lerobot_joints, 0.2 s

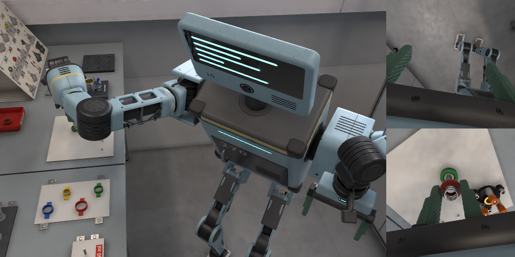R joints 128 16 87 104 82 89 126, 244 -652 74, -1 0 -100, -92 -40 1, 28. L joints 31 128 30 129 -43 85 -133, 319 292 244, 0 0 -100, 0 -100 0, 110. Torso joints 367. Base. Camera 909 260 951, -65 -38 -66, -53 85 3
{"right_j1.pos": 127.6, "right_j2.pos": 16.4, "right_j3.pos": 86.5, "right_j4.pos": 104.4, "right_j5.pos": 82.0, "right_j6.pos": 89.4, "right_j7.pos": 125.5, "right_grip.pos": 26, "left_j1.pos": 30.6, "left_j2.pos": 128.2, "left_j3.pos": 29.6, "left_j4.pos": 129.2, "left_j5.pos": -42.9, "left_j6.pos": 85.3, "left_j7.pos": -132.7, "left_grip.pos": 100, "t1.pos": 367.0, "forward.pos": 0.0, "left.pos": 0.0, "turn_left.pos": 0.0}

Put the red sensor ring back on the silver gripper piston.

{"right_j1.pos": 126.7, "right_j2.pos": 16.1, "right_j3.pos": 87.9, "right_j4.pos": 104.7, "right_j5.pos": 83.1, "right_j6.pos": 88.5, "right_j7.pos": 125.7, "right_grip.pos": 0, "left_j1.pos": 30.6, "left_j2.pos": 128.2, "left_j3.pos": 29.6, "left_j4.pos": 129.2, "left_j5.pos": -42.9, "left_j6.pos": 85.3, "left_j7.pos": -132.7, "left_grip.pos": 100, "t1.pos": 367.0, "forward.pos": 0.0, "left.pos": 0.1, "turn_left.pos": 0.0}
